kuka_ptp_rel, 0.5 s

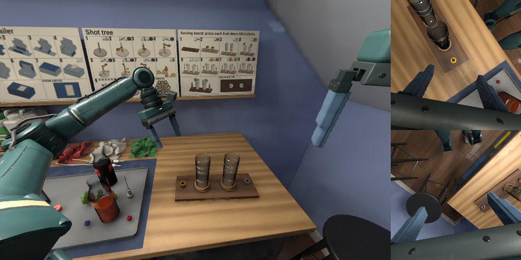R joints 120 29 -71 99 -55 115 -97, 337 -101 406, 0 0 -100, 0 100 0, 110. L joints 82 63 -60 92 108 -102 109, 457 309 241, -2 -38 -92, -97 23 -8, 76. Torso joints 433. Base. Head 26 29. Camera 111 40 509, 79 38 -48, 43 -90 0

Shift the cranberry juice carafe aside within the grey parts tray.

L: PTP_REL {A1 -6.56, A2 17.58, A3 3.72, A4 -4.04, A5 8.60, A6 1.60, A7 -10.27}
